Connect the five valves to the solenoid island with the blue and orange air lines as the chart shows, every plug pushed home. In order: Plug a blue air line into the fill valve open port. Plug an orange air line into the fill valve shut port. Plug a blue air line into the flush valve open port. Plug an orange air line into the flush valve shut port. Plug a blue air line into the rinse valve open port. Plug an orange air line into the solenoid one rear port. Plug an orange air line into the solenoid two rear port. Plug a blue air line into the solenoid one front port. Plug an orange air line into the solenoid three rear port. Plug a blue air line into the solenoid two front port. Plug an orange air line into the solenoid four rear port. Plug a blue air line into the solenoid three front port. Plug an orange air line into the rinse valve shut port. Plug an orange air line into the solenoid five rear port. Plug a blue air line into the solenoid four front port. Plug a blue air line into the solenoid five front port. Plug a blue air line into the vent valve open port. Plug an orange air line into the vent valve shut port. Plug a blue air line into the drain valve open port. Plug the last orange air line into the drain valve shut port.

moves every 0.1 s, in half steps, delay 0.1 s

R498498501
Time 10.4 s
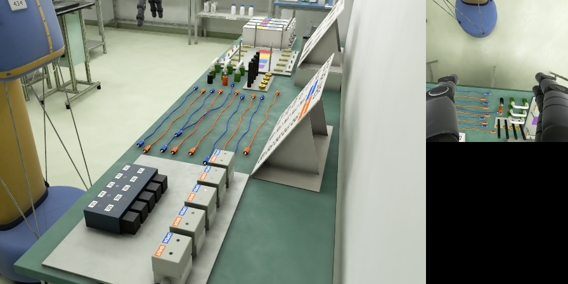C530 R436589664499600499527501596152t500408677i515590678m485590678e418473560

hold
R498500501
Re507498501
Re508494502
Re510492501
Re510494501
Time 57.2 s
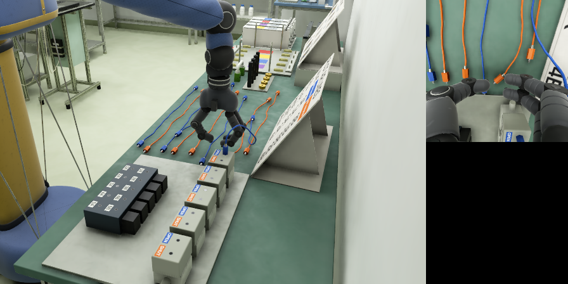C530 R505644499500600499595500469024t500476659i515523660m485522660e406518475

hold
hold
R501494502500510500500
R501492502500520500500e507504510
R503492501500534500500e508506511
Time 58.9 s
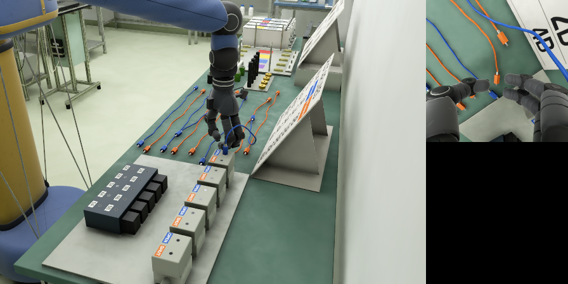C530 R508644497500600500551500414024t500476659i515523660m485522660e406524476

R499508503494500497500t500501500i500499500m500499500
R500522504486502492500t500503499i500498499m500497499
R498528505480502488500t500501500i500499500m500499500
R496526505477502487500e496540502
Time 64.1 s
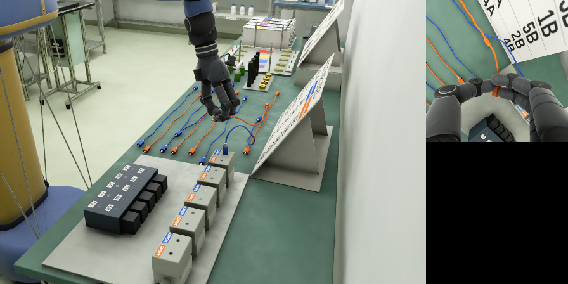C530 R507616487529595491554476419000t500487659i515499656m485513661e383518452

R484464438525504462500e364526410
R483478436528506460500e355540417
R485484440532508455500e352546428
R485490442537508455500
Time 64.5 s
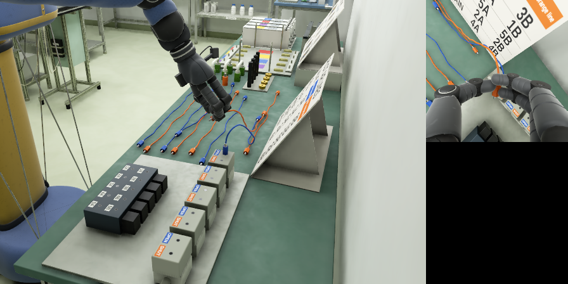C530 R505611474555584506543478413000t500487659i515499656m485513661e354524436

R486496446539508454500
R489506451539504454500
R491512459536500453500
R496520468533498452500
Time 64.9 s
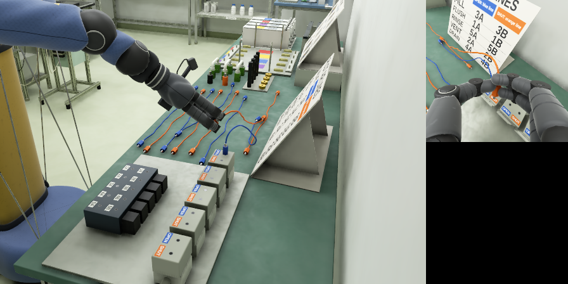C530 R503611465577559523535490407000t500487659i515499656m485513661e330535429

R501526477531494452500
R506534485528492451500e482580517
R511538496523490451500
R514540504518492458500
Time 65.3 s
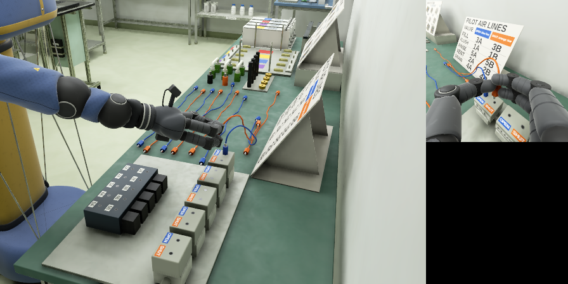C530 R505617461590526536538496408000t500487659i515499656m485513661e325549432

R511538508515494465500
R508528507512496471500
R501526506507498480500
R499516503505500488500
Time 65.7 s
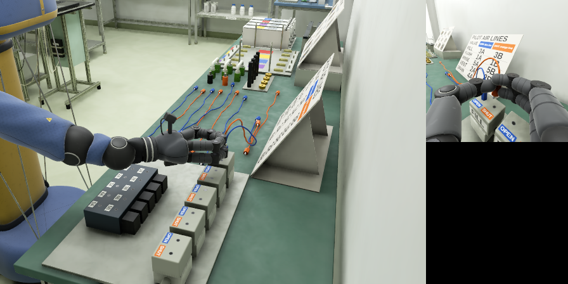C530 R507623462591505541541496409000t500487659i515499656m485513661e329564438

R499510503503500494500
hold
R500500504501500497500
hold
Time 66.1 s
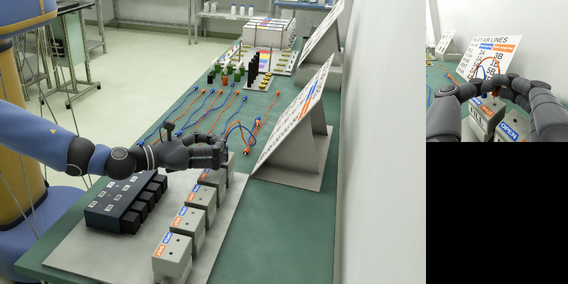C530 R508625462591501541541496409000t500487659i515499656m485513661e330567440

hold
hold
R496496502499500498500
R495498503493500495500
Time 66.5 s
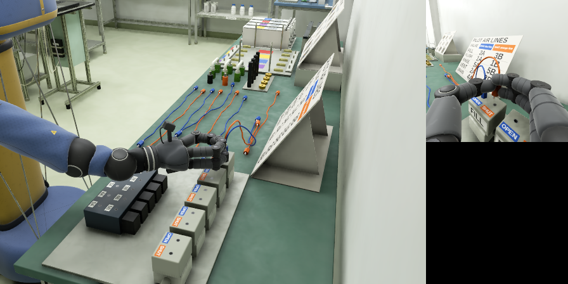C530 R508625462591501541541496409000t500487659i515499656m485513661e330567440

R490502503488500491500
R489502501487500489500
R489504501487500489500
R495506503492500493500
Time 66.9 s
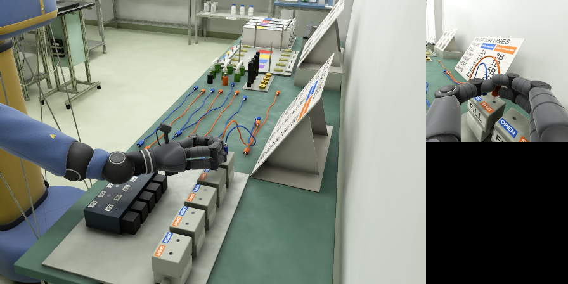C530 R506626462591498541540485410000t500487659i515499656m485513661e330569441

R500512504496500497500
R503508505
R506504506
R506502506
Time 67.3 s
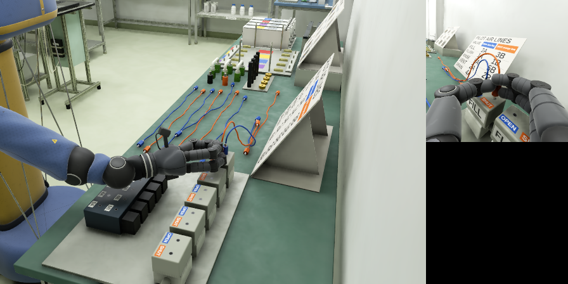C530 R507629463591498541540483410000t500487659i515499656m485513662e331570442

R506502506
R502502504e515502506
R498502501e512502505
R494504501
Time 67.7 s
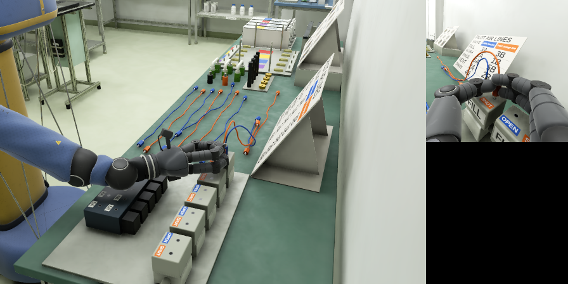C530 R507630463591498541540483410000t500487659i515499656m485513662e333570442

R495506503
hold
Rm500479488
hold
hold
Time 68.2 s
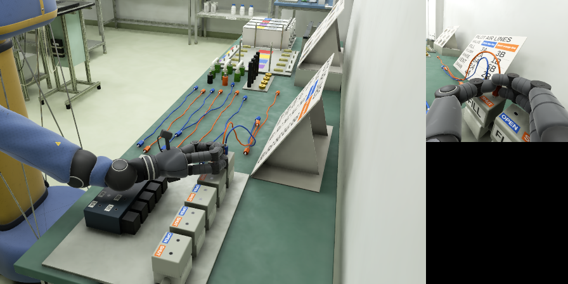C530 R507630463591497541540483410000t500488659i515499656m485514662e333571443

R496510502
R496516502
R497520504
R497520504
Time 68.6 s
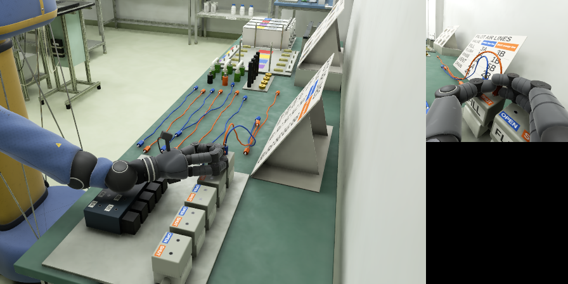C530 R507631462591497541540482410000t500488659i515499656m485514662e333572443

R497520504
hold
R496508505
R494500506
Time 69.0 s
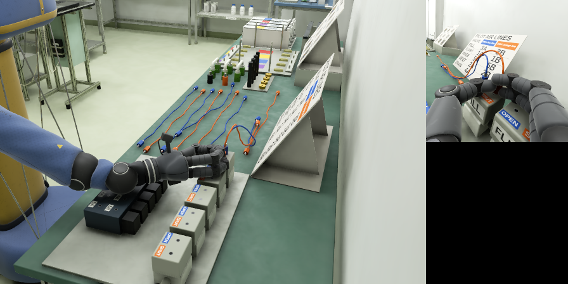C530 R508632462591497541540482410000t500488659i515499656m485514662e334572444

R494498506
R494496506t500518488i500493497
hold
hold
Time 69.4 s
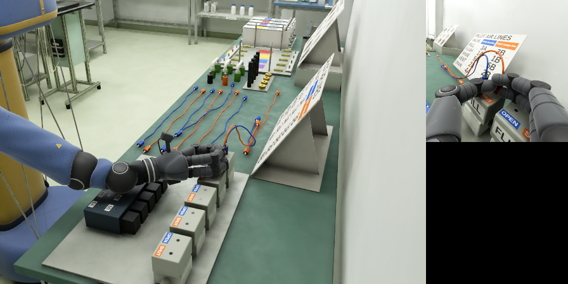C530 R507632462591498541540482410000t500488659i515499657m485514662e333572443

hold
R496484505
R497472506
R497466506
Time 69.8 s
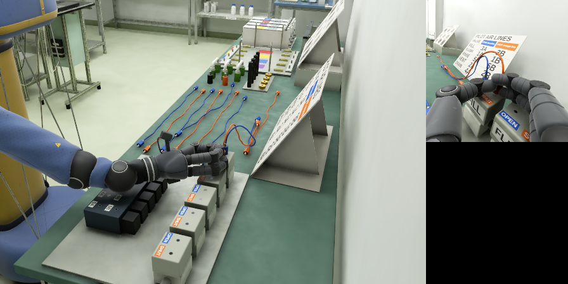C530 R507629463591498541540483410000t500488660i515499657m485514663e332570442

R497468504
R498480501
hold
hold
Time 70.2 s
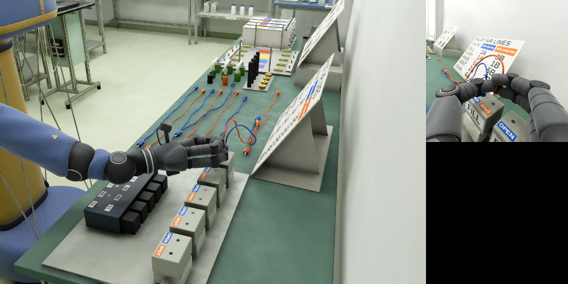C530 R507626463591498541540483410000t500488660i515499657m485514663e331569441

hold
hold
R482490496
R466484487499500503500
R453480480495500512500e463454470
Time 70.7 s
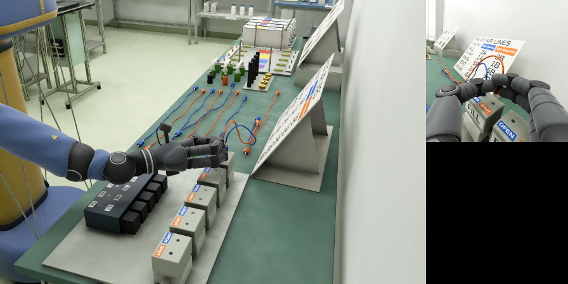C530 R505625462591498541540483410000t500488660i515499657m485514663e327567439

R449478482492500523500e460428460
R451476481487500534500
R453478485482498546500
R455480488479498553500
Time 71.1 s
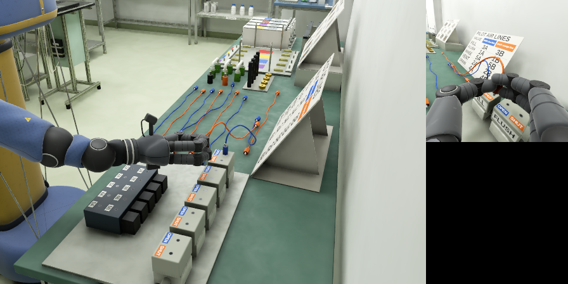C530 R495622457590518540543485411000t500488660i515499657m485514663e317548430

R458484493477498554500
R461490499474498553500
R462494502471496552500
R464496506471494552500e549442498
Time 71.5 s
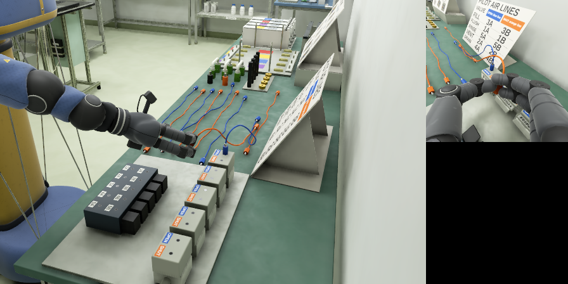C530 R485621455576555534548487413000t500488660i515499657m485514662e316532426

R467496507470492550500
R467496507469490551500
R465498507468490554500
R464498508470488553500
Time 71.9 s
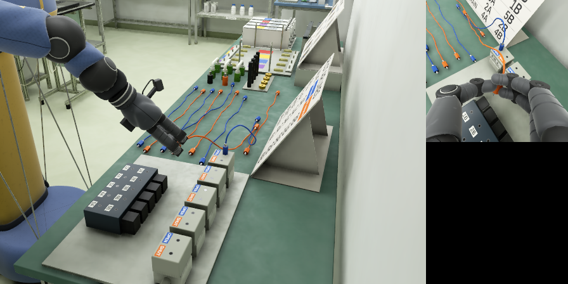C530 R477622455550584523557488419000t500488660i515499657m485514662e330523427

R462498509470488553500
R457500510471486552500
R451500511473484551500e618450545
R432500510480484538500e572436527
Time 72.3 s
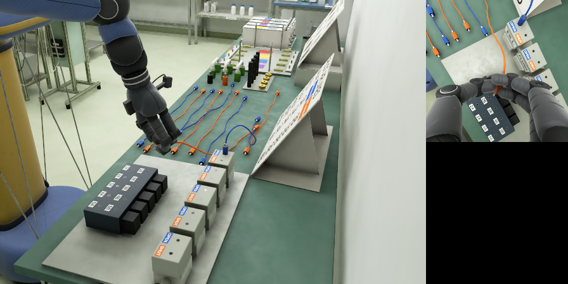C530 R467624456516598508568495427000t500488659i515499657m485513662e350515433

R418504508486484524500
R428528505493488513500
R458544502497492506500
R486546503e524474510
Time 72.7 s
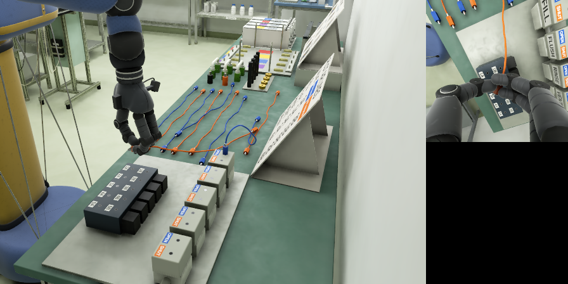C530 R452628457501600500575499434000t500488659i515499657m485513662e350512433

R498532505
R503512505
R495508503
R496500500
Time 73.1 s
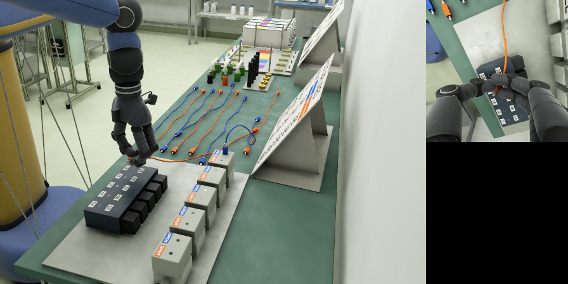C530 R451635457500600499576500435000t500488660i515499657m485514662e353508434

hold
R499498503
hold
hold
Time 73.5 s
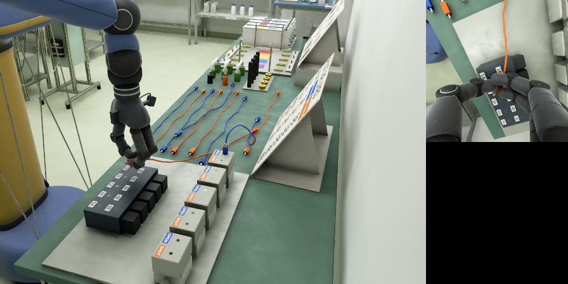C530 R451635457500600500576500435000t500488660i515499657m485514662e353508434

hold
R499514503
R498530501
R496532502
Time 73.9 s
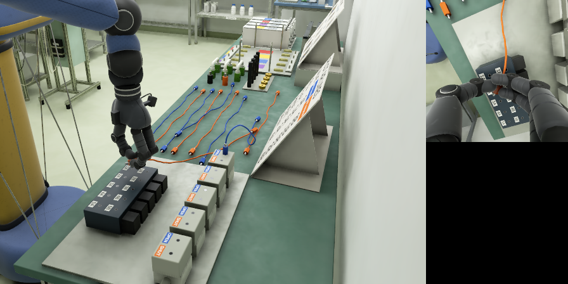C530 R451638457500600500576500435000t500488660i515499657m485514662e353510435

R497522504
R500510504
R499504503t500514490i500495496m500484492
Rt500505497i500498499m500494498
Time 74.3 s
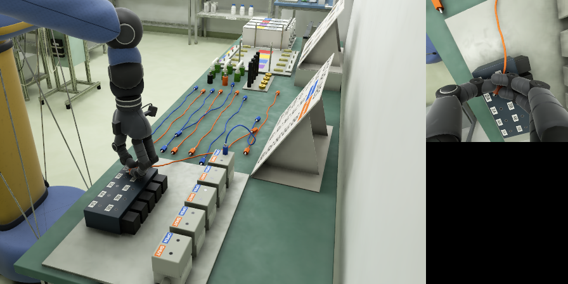C530 R451642457500600500576500435000t500488660i515499657m485514662e354512435

Rt500499500i500501500m500501500
Rt500498500i500502500m500502500
Rt500497500i500504500m500504500
Rt500496500i500505500m500505500
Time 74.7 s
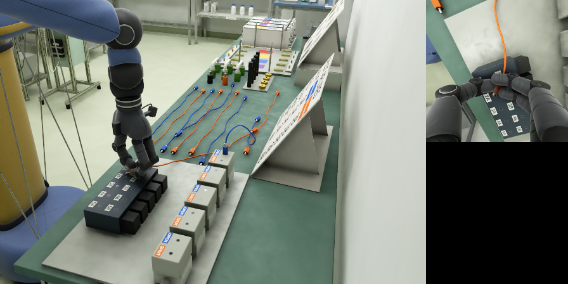C530 R451642457500600500576500435000t500486660i515500657m485515662e354512435

R497498504t500489501i500514501m500511499
Rt500491499i500524503m500509498
Ri500525503m500505498
Ri500521503
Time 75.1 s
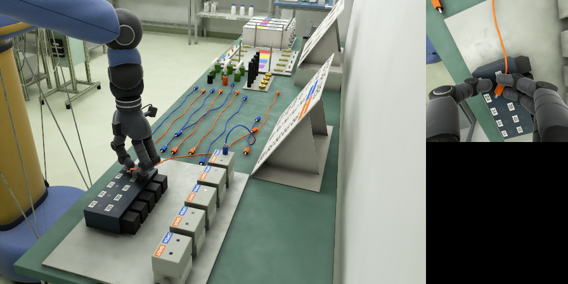C530 R451643457500600500576500435021t500477660i515517658m485525661e354512435

Ri500513501
Ri500507501m500499500
R499494503i500502501
R499478503i500498501
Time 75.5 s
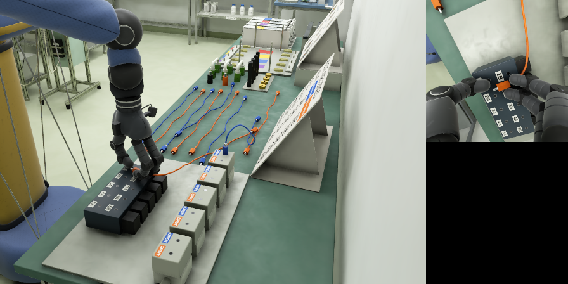C530 R451643457500600500576500435030t500476659i515532660m485525660e354512435

R499458503i500496501
R499446503i500493500e496478497
R497446504i500493500m500498500e496478497
R497460504i500494500e499482498
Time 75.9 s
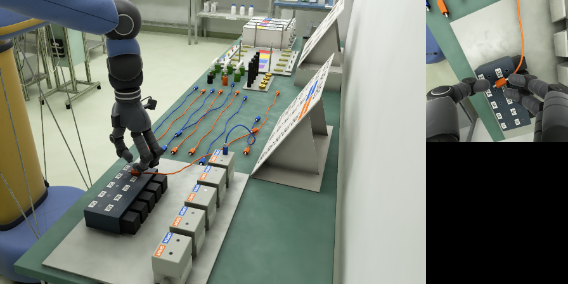C530 R451634457500600500576499435028t500476659i515527661m485524660e352507434

R498476501i500496500e502492499
R501488502501500502500
R499494503
hold
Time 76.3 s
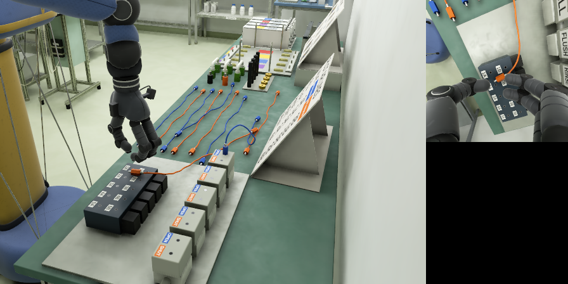C530 R451630457500600500576500435024t500476659i515523661m485522660e352506434

hold
hold
hold
R511512492499510498500t500496500i500505500m500505500
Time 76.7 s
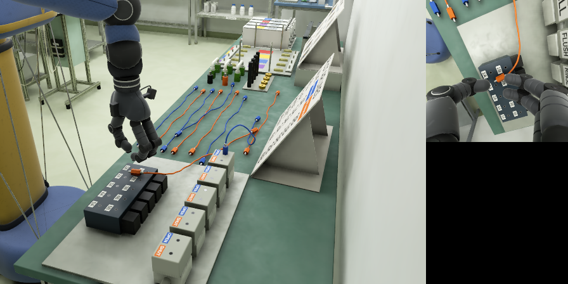C530 R451630457500600500576500435024t500476659i515522661m485522660e352506434

R523528483499520498500t500490500i500510500m500510500
R519532485500522500500
R510528493500518500500m500506500
R502522499
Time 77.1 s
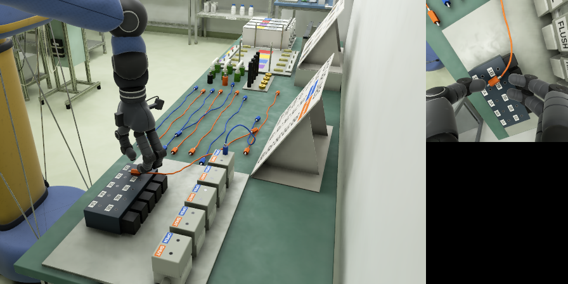C530 R455637454500600500566501424043t500467659i515532661m485532660e355510435

R498518501
R498516501
R498514501
R499510503
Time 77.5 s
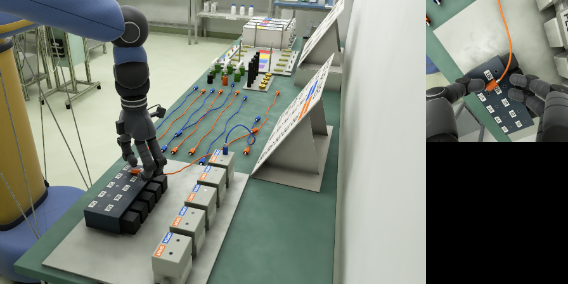C530 R455641453500600500565500424044t500466659i515532661m485532660e356512436

R497506504
R493502508
R487500514
R485498518e497496499
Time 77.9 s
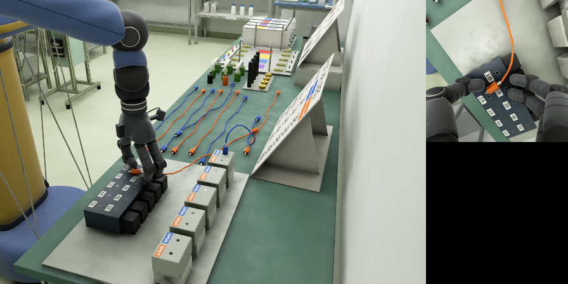C530 R454643455500600500565500424044t500466659i515532661m485533660e355513436

R484496520e495498498
R485494519e495500498
R485498519
R490496515
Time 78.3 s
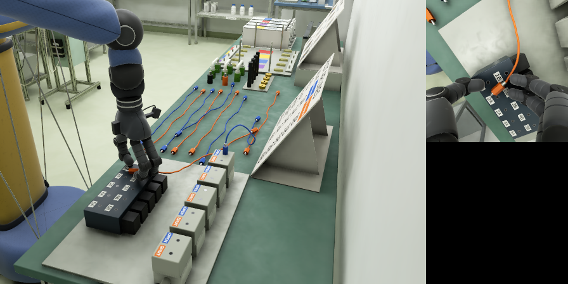C530 R451643458500600500565500424044t500466659i515532661m485533660e354512435

R491496509
R500492500
R508488493t500502500i500495500m500496500
R511476492t500510500m500495500
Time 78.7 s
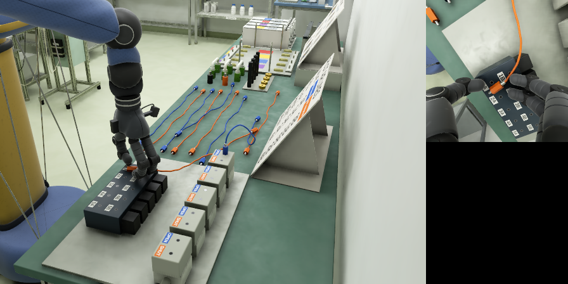C530 R451642458500600500565500424043t500466659i515532661m485532660e354512435

R510464493t500507500i500494500m500495500
R505450497500496500500i500494500m500495500
R498446501500494500500t500502500i500495500m500495500
R499464503500498500500m500495500
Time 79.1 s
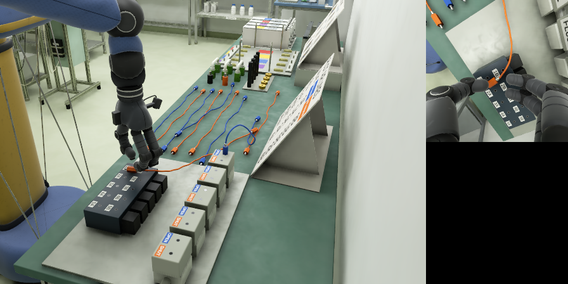C530 R452633457500600500567500426029t500473659i515524661m485525660e353508434

R501488502498504501500t500502500m500497500
R501500502498506501500t500500499i500498499m500498499
R501500502t500503497i500495498m500496498
Rt500501499i500499499m500499499
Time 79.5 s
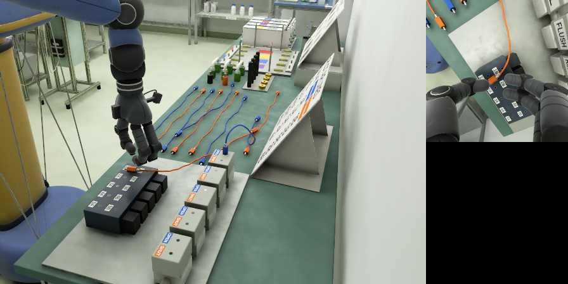C530 R453632457500600500565500424024t500475658i515521660m485522659e353508434

Rt500501501i500501501m500501501
Ri500502501
hold
R496498502500502500500t500496500i500505500m500504500
R480504502500512500500t500494500i500506500m500506500
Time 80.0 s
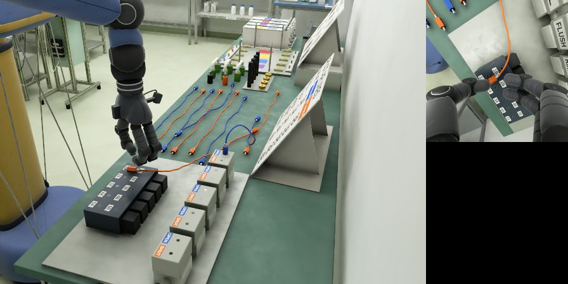C530 R453632457500600500564500423025t500475659i515523660m485523660e353508434

R465512503500522500500t500495500m500505500
R471520502502528499500e485512492
R489524504502528499500e497520499
R498524505500524500500e501548502
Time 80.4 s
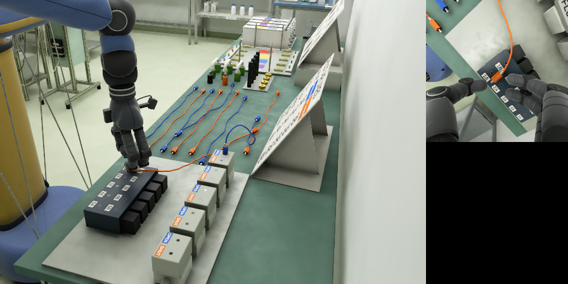C530 R448636457500600500549500413035t500470659i515528660m485528660e349511433

R499522503500518500500e491572500
R497518499500512500500e487568500
R496514500500508500500e492550502
R496508502e499530503
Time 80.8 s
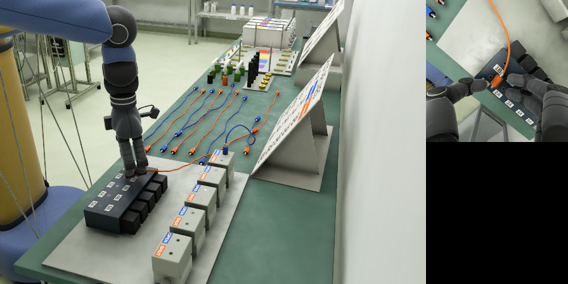C530 R448641457500600501540501408035t500470659i515528660m485528660e347523433

R497504504t500505500i500497500m500496500e499520503
R499500503t500507500i500495500m500495500e504508503
Ri500495500m500495500
Ri500495500m500495500
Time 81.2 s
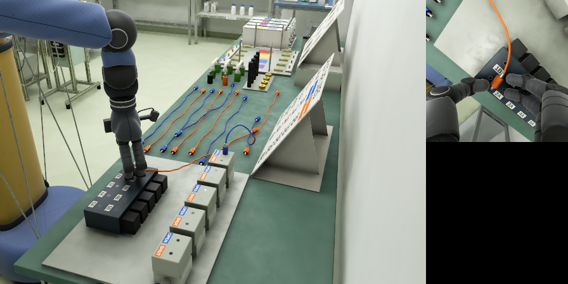C530 R448643457500600500539501408025t500476659i515524660m485524660e347525433

Rt500502500i500495500m500495500
Rt500502500i500495500m500495500
Rt500503500i500495500m500495500
Rt500504500i500499500m500495500
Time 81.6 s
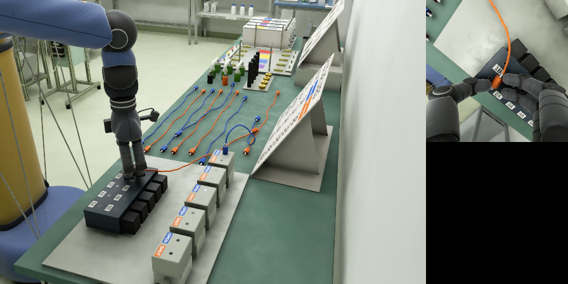C530 R448642457500600500540501408017t500478659i515518660m485518660e347525433

Rt500499500i500501500m500495500
Rm500495500
Rm500495500
Rm500495500
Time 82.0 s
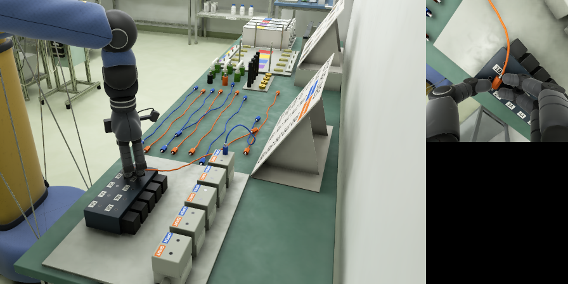C530 R448642457500600500540500408015t500478659i515519660m485512660e347525433

Rm500495500
Rt500504498i500497499m500499499
Rt500504500i500497500m500498500
Rt500506500i500495500m500498500
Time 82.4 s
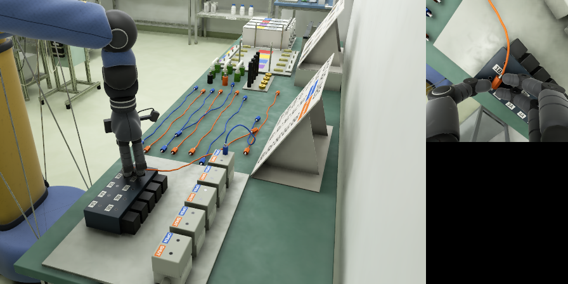C530 R448642457500600500540500408011t500480659i515518660m485509660e347525433

Rt500502499i500499499m500498499
Rt500504497i500497498m500496497
Rt500507495i500496497m500494496
hold
